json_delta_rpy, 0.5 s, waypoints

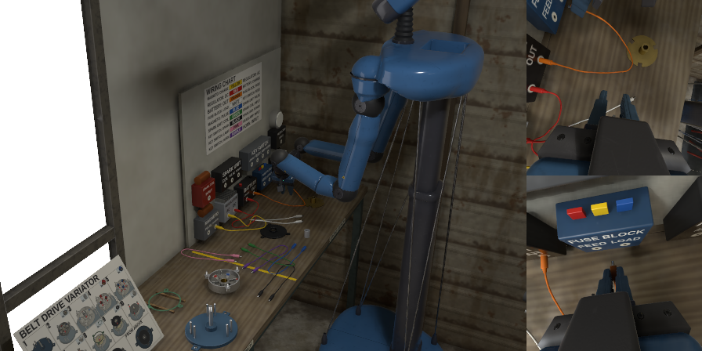R 592 -172 69, 50 3 -86, 5 -100 0, 10. L 464 19 121, 4 -48 -87, -100 -9 0, 26. Base. Camera -474 2189 1256, 40 -82 -41, -90 -44 1

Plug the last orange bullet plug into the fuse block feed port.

{"right": {"position": {"x": 6.7, "y": 15.4, "z": -4.5}, "rotation": {"roll": -0.1, "pitch": 0.1, "yaw": -1.4}, "grip": 0.01}, "left": {"position": {"x": -22.8, "y": 1.5, "z": -13.3}, "rotation": {"roll": 0.4, "pitch": 0.2, "yaw": -19.5}}, "base": {"forward": 0.1, "left": 0.0, "turn_left": 0.0}}
